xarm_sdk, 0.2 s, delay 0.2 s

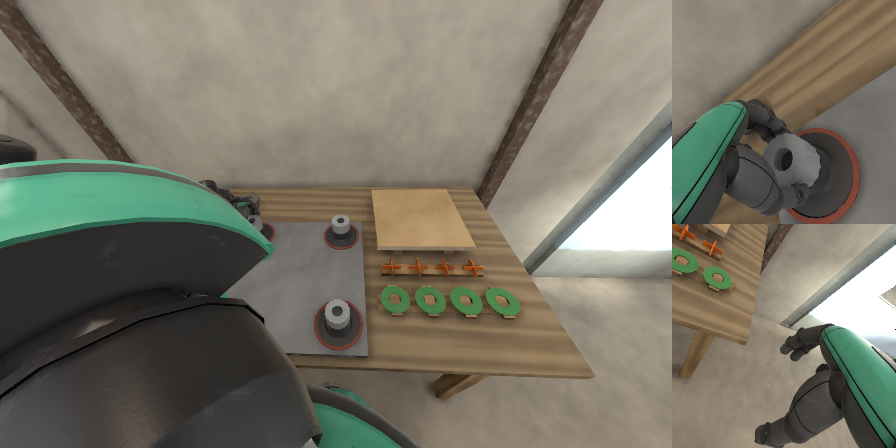R 401 -338 217, 1 1 -100, 91 42 1, 84, tips 15 -3 124, 24 96 125, 6 96 125, -10 40 66, -22 39 59. L 254 668 66, 0 0 -100, -73 -69 0, 49, tips 18 -14 124, 24 -79 125, 4 -77 125, -10 -43 56, -22 -42 51. Base. Head 45 42. Camera 86 57 588, 48 53 -70, 71 -71 -5
right.set_servo_cartesian([400.6, -338.2, 216.6, 179.5, -0.3, 114.6])
right.set_gripper_position(745)
right.move_thumb(14.7, -2.9, 124.1)
right.move_index(24.0, 96.2, 125.0)
right.move_middle(6.4, 96.3, 124.9)
right.move_ring(-9.7, 40.4, 66.1)
right.move_little(-21.5, 39.0, 59.1)
left.set_servo_cartesian([254.1, 667.9, 66.0, -179.8, -0.1, -46.6])
left.set_gripper_position(434)
left.move_thumb(18.0, -13.8, 124.4)
left.move_index(24.0, -78.6, 125.4)
left.move_middle(4.3, -77.1, 124.7)
left.move_ring(-10.2, -43.0, 56.0)
left.move_little(-21.7, -41.7, 51.1)
base.move(0.0, 0.0, 0.0)
head.move(45.1, 42.0)

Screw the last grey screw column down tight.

right.set_servo_cartesian([401.3, -337.0, 216.7, 179.6, -0.2, 114.6])
right.set_gripper_position(750)
right.move_thumb(14.6, -2.8, 124.1)
right.move_index(23.9, 96.3, 124.9)
right.move_middle(6.3, 97.0, 124.8)
right.move_ring(-9.8, 40.6, 65.3)
right.move_little(-21.3, 39.1, 58.7)
left.set_servo_cartesian([254.2, 666.3, 60.8, -180.2, -0.1, -47.4])
left.set_gripper_position(310)
left.move_thumb(16.4, -22.3, 122.8)
left.move_index(23.0, -74.1, 124.9)
left.move_middle(4.8, -72.2, 123.7)
left.move_ring(-10.6, -42.6, 55.5)
left.move_little(-21.1, -41.0, 51.2)
base.move(0.0, -0.1, 0.0)
